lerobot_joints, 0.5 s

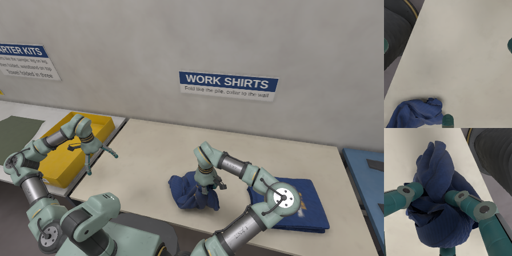R joints 121 49 -99 122 -101 111 96, 383 -214 260, 0 1 -100, -51 86 1, 28, tips 0 -41 146, 9 -1 148, -13 7 150. L joints 113 63 -87 110 -124 138 59, 409 345 280, 0 0 -100, 49 87 0, 142, tips 0 82 147, 71 -41 147, -71 -41 147. Torso joints 322. Base. Camera -83 -312 1045, 72 22 -66, 26 -97 -4
{"right_j1.pos": 121.1, "right_j2.pos": 48.8, "right_j3.pos": -99.1, "right_j4.pos": 122.4, "right_j5.pos": -101.4, "right_j6.pos": 111.2, "right_j7.pos": 95.7, "right_grip.pos": 20, "right_thumb_x.pos": 0.0, "right_thumb_y.pos": -41.4, "right_thumb_z.pos": 146.3, "right_index_x.pos": 9.2, "right_index_y.pos": -0.9, "right_index_z.pos": 148.4, "right_middle_x.pos": -13.5, "right_middle_y.pos": 6.9, "right_middle_z.pos": 149.7, "left_j1.pos": 113.4, "left_j2.pos": 63.0, "left_j3.pos": -87.4, "left_j4.pos": 110.4, "left_j5.pos": -123.7, "left_j6.pos": 137.7, "left_j7.pos": 58.6, "left_grip.pos": 100, "left_thumb_x.pos": 0.0, "left_thumb_y.pos": 82.0, "left_thumb_z.pos": 146.6, "left_index_x.pos": 71.1, "left_index_y.pos": -41.0, "left_index_z.pos": 146.5, "left_middle_x.pos": -71.1, "left_middle_y.pos": -41.0, "left_middle_z.pos": 146.5, "t1.pos": 322.0, "forward.pos": 0.0, "left.pos": 0.0, "turn_left.pos": 0.0}

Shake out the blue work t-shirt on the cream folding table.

{"right_j1.pos": 121.1, "right_j2.pos": 48.7, "right_j3.pos": -99.1, "right_j4.pos": 122.4, "right_j5.pos": -101.4, "right_j6.pos": 111.2, "right_j7.pos": 95.7, "right_grip.pos": 9, "right_thumb_x.pos": 0.0, "right_thumb_y.pos": -41.2, "right_thumb_z.pos": 146.2, "right_index_x.pos": 1.0, "right_index_y.pos": 0.4, "right_index_z.pos": 145.5, "right_middle_x.pos": -5.2, "right_middle_y.pos": 2.7, "right_middle_z.pos": 146.1, "left_j1.pos": 113.4, "left_j2.pos": 63.1, "left_j3.pos": -87.4, "left_j4.pos": 110.4, "left_j5.pos": -123.7, "left_j6.pos": 137.7, "left_j7.pos": 58.6, "left_grip.pos": 100, "left_thumb_x.pos": 0.0, "left_thumb_y.pos": 82.0, "left_thumb_z.pos": 146.6, "left_index_x.pos": 71.1, "left_index_y.pos": -41.0, "left_index_z.pos": 146.5, "left_middle_x.pos": -71.1, "left_middle_y.pos": -41.1, "left_middle_z.pos": 146.5, "t1.pos": 322.1, "forward.pos": -0.1, "left.pos": -0.1, "turn_left.pos": 0.0}
